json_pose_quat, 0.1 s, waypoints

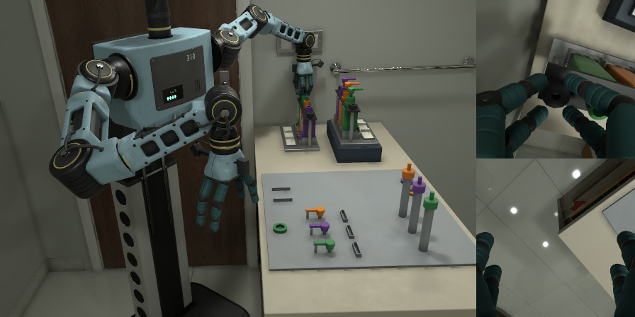R 471 -230 247, 0 0 -100, 0 100 0, 112, tips 19 -66 131, 19 66 131, -19 66 131, -19 -66 131. L 41 777 170, 0 0 -100, 81 -58 0, 14, tips 19 15 131, 19 -15 131, -19 -15 131, -19 15 131. Base. Camera 983 -803 720, -58 69 -43, 78 63 -4
{"right": {"position": [0.471, -0.230, 0.247], "rotation": [0.001, 0.000, -1.000, 0.001], "gripper": 0.112, "thumb": [0.019, -0.066, 0.131], "index": [0.019, 0.066, 0.131], "middle": [-0.019, 0.066, 0.131], "ring": [-0.019, -0.066, 0.131]}, "left": {"position": [0.041, 0.777, 0.170], "rotation": [0.001, -0.890, -0.457, -0.001], "gripper": 0.014, "thumb": [0.019, 0.015, 0.131], "index": [0.019, -0.015, 0.131], "middle": [-0.019, -0.015, 0.131], "ring": [-0.019, 0.015, 0.131]}, "base": [0.000, 0.000, 0.000]}

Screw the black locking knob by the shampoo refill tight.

{"right": {"position": [0.471, -0.231, 0.247], "rotation": [0.000, 0.000, -1.000, 0.000]}, "left": {"position": [0.041, 0.777, 0.168], "rotation": [0.000, -0.892, -0.452, -0.001], "gripper": 0.015, "index": [0.019, -0.016, 0.131], "middle": [-0.019, -0.016, 0.131], "ring": [-0.019, 0.016, 0.131]}}
